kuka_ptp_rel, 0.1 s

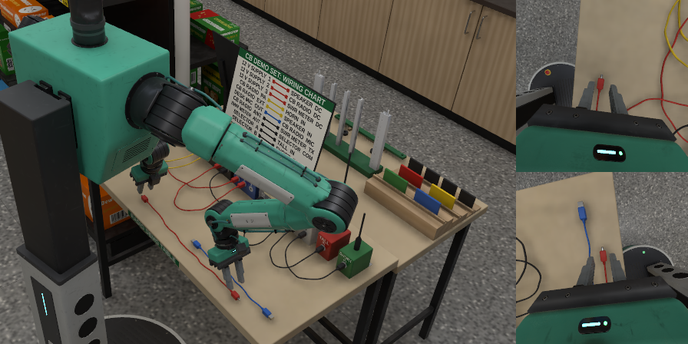R joints 45 60 -119 126 -153 79 13, 194 -350 61, -7 -34 -94, -98 20 0, 29. L joints 45 28 -105 112 -145 96 -8, 317 137 59, 9 34 -94, 97 -25 0, 29. Torso joints 860. Base. Camera -738 -1046 1335, 65 46 -60, 61 -79 7

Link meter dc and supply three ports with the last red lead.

R: PTP_REL {A1 -0.53, A2 -0.52, A3 0.21, A4 -1.01, A5 0.08, A6 -0.54, A7 0.42}
L: PTP_REL {A1 -0.37, A2 0.03, A3 -0.11, A4 -0.68, A5 -0.39, A6 -0.80, A7 0.04}
